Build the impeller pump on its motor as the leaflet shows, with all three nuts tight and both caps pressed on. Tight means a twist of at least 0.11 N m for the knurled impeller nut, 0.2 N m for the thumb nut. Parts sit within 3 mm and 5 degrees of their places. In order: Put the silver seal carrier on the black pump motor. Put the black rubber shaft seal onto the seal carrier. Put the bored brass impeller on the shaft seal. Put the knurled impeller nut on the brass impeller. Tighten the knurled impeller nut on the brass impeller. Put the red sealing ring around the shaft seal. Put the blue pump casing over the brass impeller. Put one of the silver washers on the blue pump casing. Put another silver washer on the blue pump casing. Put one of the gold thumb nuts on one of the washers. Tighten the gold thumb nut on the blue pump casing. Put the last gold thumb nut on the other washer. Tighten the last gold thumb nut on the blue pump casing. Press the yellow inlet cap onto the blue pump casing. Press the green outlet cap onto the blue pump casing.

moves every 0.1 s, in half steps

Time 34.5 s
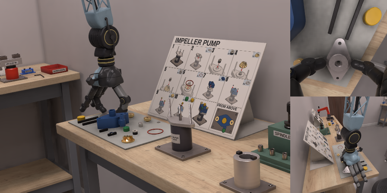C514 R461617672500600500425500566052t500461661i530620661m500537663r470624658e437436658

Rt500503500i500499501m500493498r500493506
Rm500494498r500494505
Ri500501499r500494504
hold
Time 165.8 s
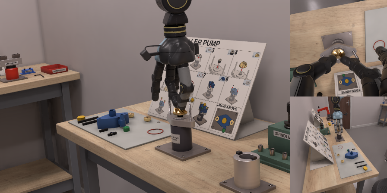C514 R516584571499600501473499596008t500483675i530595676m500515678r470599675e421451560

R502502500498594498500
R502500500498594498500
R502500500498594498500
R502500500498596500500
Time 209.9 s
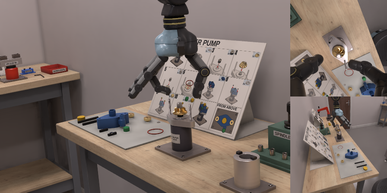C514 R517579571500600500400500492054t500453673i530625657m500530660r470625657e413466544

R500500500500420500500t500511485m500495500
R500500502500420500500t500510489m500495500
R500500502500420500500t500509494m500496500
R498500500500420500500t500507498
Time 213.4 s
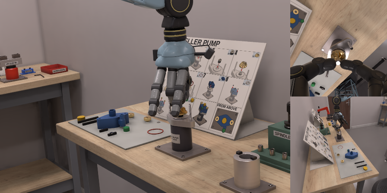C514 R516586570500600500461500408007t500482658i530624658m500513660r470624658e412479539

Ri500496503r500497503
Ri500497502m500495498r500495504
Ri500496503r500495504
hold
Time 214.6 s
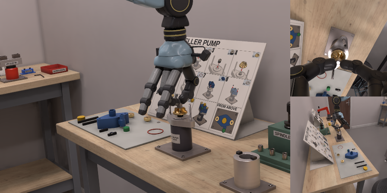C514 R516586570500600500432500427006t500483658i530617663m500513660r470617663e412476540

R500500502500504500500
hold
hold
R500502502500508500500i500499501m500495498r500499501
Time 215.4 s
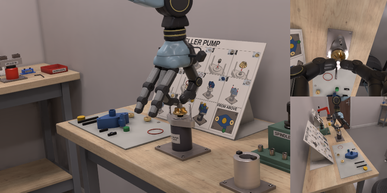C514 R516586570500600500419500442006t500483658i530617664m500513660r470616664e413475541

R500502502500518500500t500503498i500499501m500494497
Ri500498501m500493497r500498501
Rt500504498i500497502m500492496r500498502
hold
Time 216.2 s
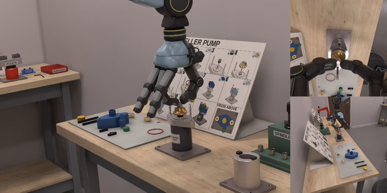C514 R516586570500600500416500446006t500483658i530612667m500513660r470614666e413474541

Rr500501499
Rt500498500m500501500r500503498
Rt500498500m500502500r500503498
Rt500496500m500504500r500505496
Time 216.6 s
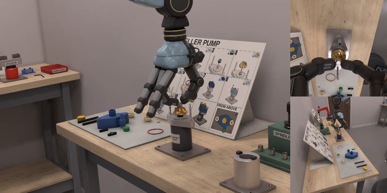C514 R516586571500600500416500446010t500482658i530614665m500515660r470614666e413474541

Rt500494500i500503497m500509500r500505496
Ri500507495m500507500r500505496
Ri500508494m500504500r500509492
Ri500506495r500508493
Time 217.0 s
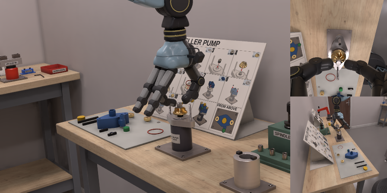C514 R516586571500600500416500446022t500477658i530622659m500522660r470619662e413474541

Ri500503497r500505496
Ri500504496r500505496
Ri500503497r500504496
hold
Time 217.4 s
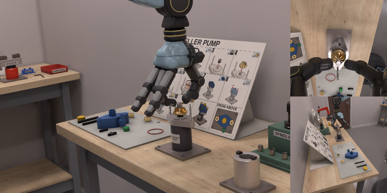C514 R516586571500600500416500446023t500476658i530620661m500522660r470622660e413474541

Rr500503497
Ri500503497r500503497
R500496502t500498500i500503497m500502500
R500482502t500495500i500503497m500505500
R499468506t500491500i500503497m500509500r500503497
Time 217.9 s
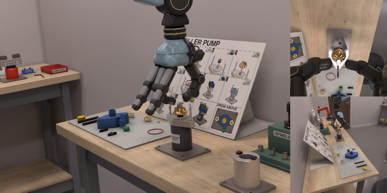C514 R516584571500600500416500446029t500473658i530617664m500525660r470620661e413474541

R494464517t500489501m500510500
R487470531r500503497
R481484548r500503497
R476492559t500498500r500503497e498484504
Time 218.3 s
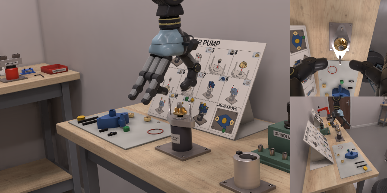C514 R513579579500600500416500446046t500464658i530616665m500534660r470618663e412468542

R474498563r500503497
R474504561i500506495r500503497
R477514556
R479526554
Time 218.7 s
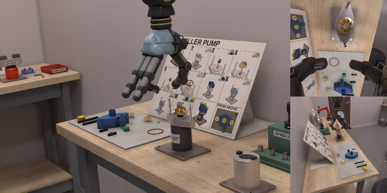C514 R508581591500600500416500446047t500464658i530618663m500534660r470616665e412466544

R481538550i500505496
R481546548i500505496r500506495
R482550544i500505496
R482552544i500504496
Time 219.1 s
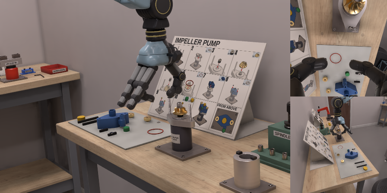C514 R504591601500600500416500446047t500464658i530623659m500534660r470618663e416468546

R480554544r500505496
R480552544i500503497r500505496e519526510
R482552540r500505496
R484554538r500504496
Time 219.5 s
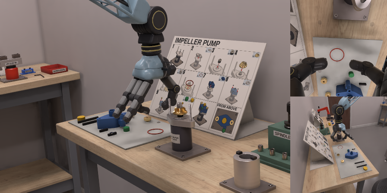C514 R500602609500600500416500446047t500464658i530622659m500534660r470622659e421473549

R487556529i500504496
R490556521
R495546511
R498532502i500503497
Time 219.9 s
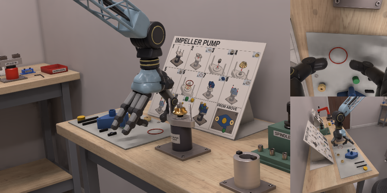C514 R499613613500600500416500446047t500464658i530622660m500534660r470624657e425479551

R500516498
Ri500503497
hold
hold
R500502500i500503497e500508496
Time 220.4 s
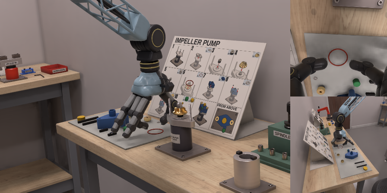C514 R499614613500600500416500446047t500464658i530621661m500534660r470625657e425480551

R502506500
R502510502
R500512502i500503497
R498512502
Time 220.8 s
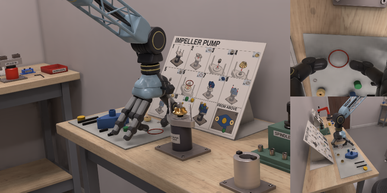C514 R499616613500600500416500446047t500464658i530619662m500534660r470625657e426483551

R500512500i500503497
R500510500i500503497
R500508502i500503497
Ri500503497
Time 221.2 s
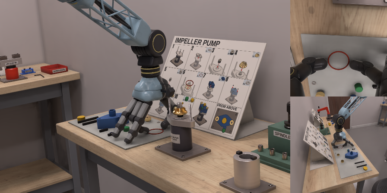C514 R499618613500600500416500446047t500464658i530618663m500534660r470625657e426484551

Ri500505496
Ri500506495
Ri500506494
Rt500501499i500505495m500499500
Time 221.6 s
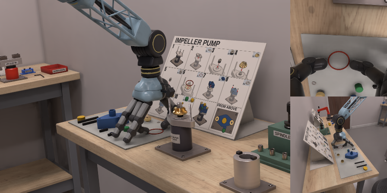C514 R499618613500600500416500446047t500464658i530621660m500534660r470625657e426484551

Rt500504499i500503497m500495500
R500500500t500504500
Rm500495500
Rt500502500m500498500
Rt500504499i500501499m500495498r500496504
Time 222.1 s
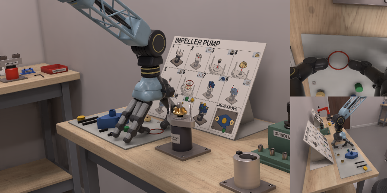C514 R499618613500600500416500446042t500466658i530621660m500531661r470624657e426484551

Ri500497503r500493506
Rt500505499i500494505m500494498r500493506
Ri500494505r500492506
Ri500494505r500492506
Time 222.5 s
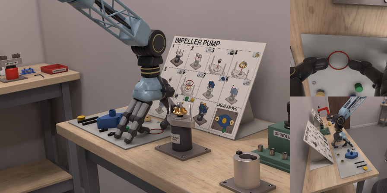C514 R499618613500600500416500446042t500466658i530617664m500531661r470617663e426484551

R500502500t500505498i500494504r500492506
Rr500492505
Ri500496503r500492505
Rr500492505
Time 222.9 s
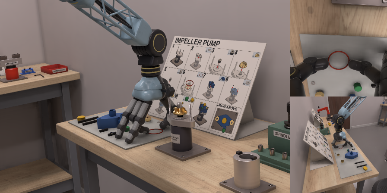C514 R499618613499600499416498446042t500466658i530613667m500532661r470612666e427484552

Rr500492505
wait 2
R502500502
R502494502
R502488502i500498501r500492505
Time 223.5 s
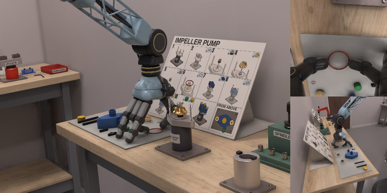C514 R499617613499600499416498446042t500466658i530612668m500532661r470610668e427483552

R502484500r500492505
R502480500r500493504
R500480500
R500484500
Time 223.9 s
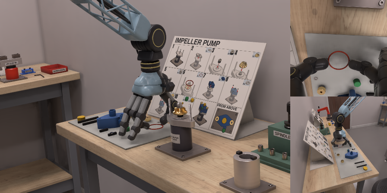C514 R499614613500600500416500446042t500466658i530605672m500532661r470601673e425481551

R502492500
R502496500
hold
hold
hold
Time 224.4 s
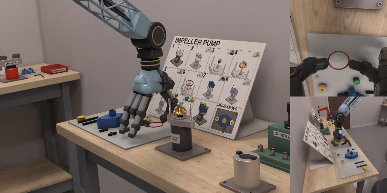C514 R499612613500600500416500446042t500466658i530605672m500532661r470601674e425480551

R500484498
R502466496
R503448494
R503440494e483468494
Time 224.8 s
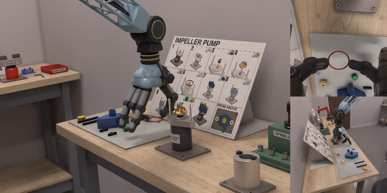C514 R500606612500600500416500446042t500466658i530605672m500532661r470601674e423476550

R503434492
R503436490
R508440481
R511450469
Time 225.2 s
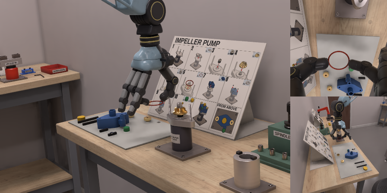C514 R501593610500600500416500446042t500466658i530605672m500532661r470601674e419468549

R516456460
R518460456
R519462452
R521464450e482496486
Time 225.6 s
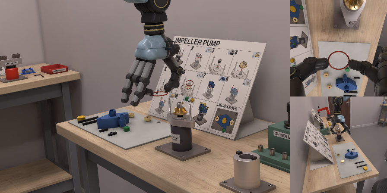C514 R504584601500600500416500446042t500466658i530605672m500532661r470601674e415465546

R521470448
R523480445
R525488443
R524494441
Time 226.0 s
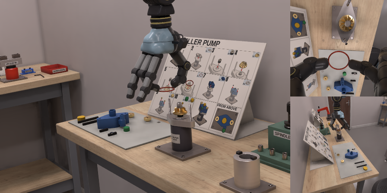C514 R509579589500600500416500446042t500466658i530605672m500532661r470601674e412465544

R524498441
R522500442
R521504444
R519512448
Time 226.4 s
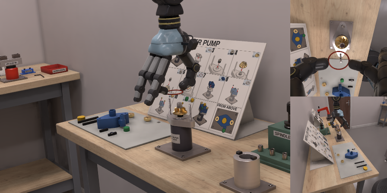C514 R514579577500600501416500446042t500466658i530605672m500532661r470601674e412469542

R514528462
R510540477
R503540490
R502528496e502520496
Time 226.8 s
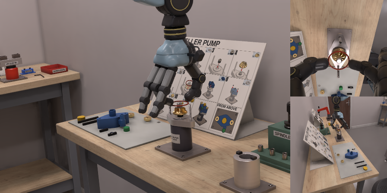C514 R516586571500600501416500446042t500466658i530605672m500532661r470601674e413474541

R500514498
hold
hold
hold
R498502502
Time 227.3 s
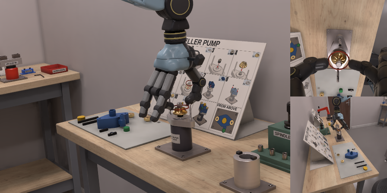C514 R516588571500600500416500446042t500466658i530605672m500532661r470601674e413476541

R500506502
R498510502
R498512500
R498512500
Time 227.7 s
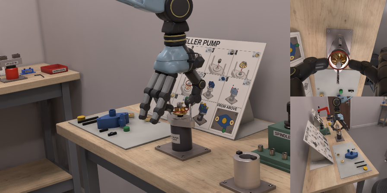C514 R516590571500600500416500446042t500466658i530605672m500532661r470601674e413477541

R498512500
R500512500
R500512500
R500510500
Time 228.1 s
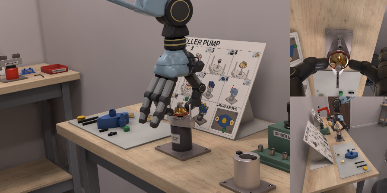C514 R516593571500600500416500446042t500466658i530605672m500532661r470601674e414478541

R500506500
hold
R500500502
hold
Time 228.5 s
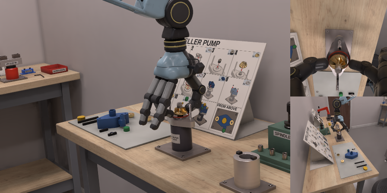C514 R516593571500600500416500446042t500466658i530605672m500532661r470601674e414479541

hold
R500502500
R502502500
R502504500
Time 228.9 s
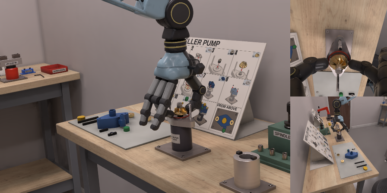C514 R516594571500600500416500446042t500466658i530605672m500532661r470601674e414479541

hold
R500504500
R500506500
hold
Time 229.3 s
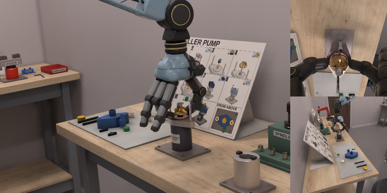C514 R516595571500600500416500446042t500466658i530605672m500532661r470601674e415479541

R498502502
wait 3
Rt500502499i500503498m500497499
Rt500501500i500501500m500499500
Rt500499500m500501500
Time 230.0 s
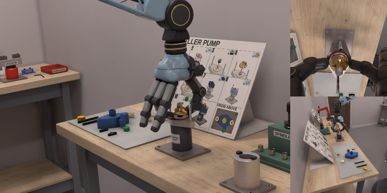C514 R516595571500600500416500446042t500466658i530605672m500532661r470601674e415479541

hold
Rt500498500i500499500m500502500
R500500500t500497500i500508495m500503500r500510494
Ri500514490r500516490
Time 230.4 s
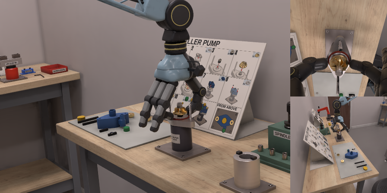C514 R516595571500600500416500446046t500464658i530610669m500534661r470606671e415480541

Rr500518488
Ri500509493r500512491
Ri500505496
Ri500505495
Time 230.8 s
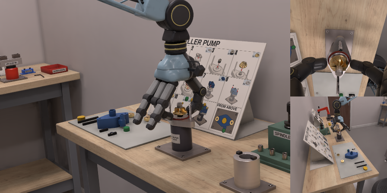C514 R516595571500600500416500446048t500463658i530619662m500535661r470620660e415480541

hold
hold
R500488500i500505496
R500476500i500505496
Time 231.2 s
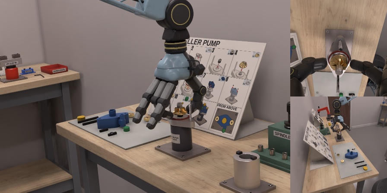C514 R516594571500600500416500446049t500463658i530618663m500535661r470621660e414479541

R500464500i500505496m500500499r500502499
R498460498i500504496r500503498
R500454496i500503497r500502498
R500454498i500503497r500501499
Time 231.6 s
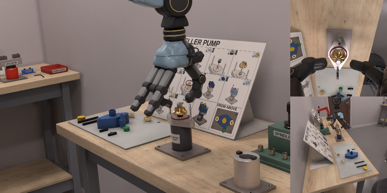C514 R516585571500600500416500446048t500463658i530620661m500535660r470623659e413474541

R496458504i500505496r500501499
R493466513r500504496
R486478525
R479490534i500501499
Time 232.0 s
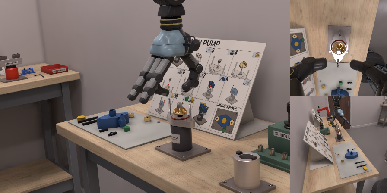C514 R514579574500600500416500446048t500463658i530625657m500535660r470622659e411469541

R477494536r500504496
R477494536e494488499
R481494530
R488496519
